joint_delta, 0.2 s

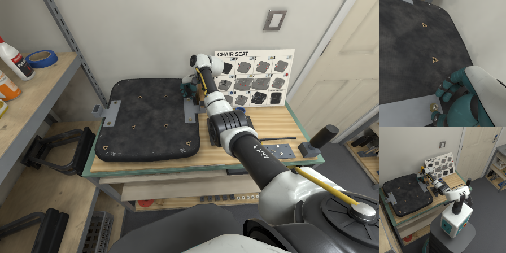R joints 57 9 46 31 -74 -40, 683 -246 128, 0 4 -100, 83 56 2, 24, tips 15 27 124, 24 66 125, 6 66 125, -10 40 66, -21 39 59. Torso joints 381. Base. Head -20 50. Camera 74 -30 677, 59 -22 -78, -34 -94 0

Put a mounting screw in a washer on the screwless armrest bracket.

R502500503499495503499t500500500i500501500m500501499r500500501l500500500 B500500500
